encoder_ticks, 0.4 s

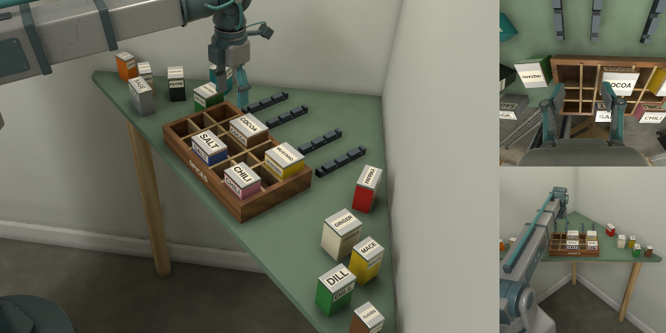R joints -32 94 98 110 0 -94 -16, 614 353 116, 0 0 -100, 74 -67 0, 62. Torso joints 630. Camera 782 -543 711, -11 74 -66, 99 14 0
1683,3115,98,110,2046,980,1866,62,630

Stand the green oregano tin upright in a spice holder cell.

1589,3117,91,103,2046,980,1937,62,630
